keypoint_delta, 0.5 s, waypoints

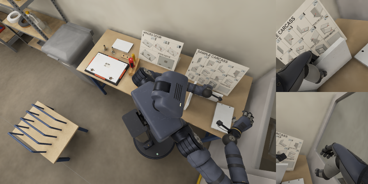R 554 968 226, 37 74 56, 69 -62 37, 49, tips 15 15 124, 21 79 125, 4 79 125, -12 80 121, -28 81 109. L 469 1197 487, 0 100 1, -56 1 -83, 9, tips 16 -33 124, 22 -58 125, 4 -56 125, -13 -54 121, -28 -54 110. Base. Camera 1282, -10 91 40, 99 11 0

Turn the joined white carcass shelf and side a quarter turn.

R500500500t500500500m499500500l500500500 L385465557617468453606465439t505456473i497525488m501515493r501507497l500500500 B500500500
